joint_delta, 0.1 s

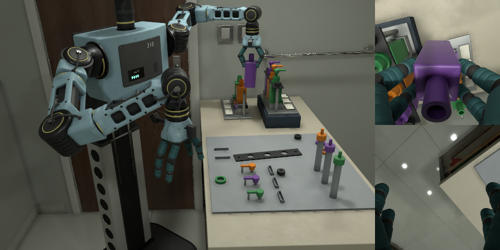R joints 56 45 -44 105 70 -114 -44, 470 -230 247, 0 0 -100, 0 100 0, 112, tips 19 -66 131, 19 66 131, -19 66 131, -19 -66 131. L joints 72 127 -72 110 102 -90 8, 224 579 291, 0 -1 -100, -92 -39 0, 43, tips 18 30 130, 19 -30 131, -19 -30 131, -19 30 131. Torso joints 786. Base. Camera 983 -803 720, -58 69 -43, 78 63 -4

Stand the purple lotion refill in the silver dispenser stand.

L502548474478498514503485t500479494i500532488m500532488r500468488 B500500500
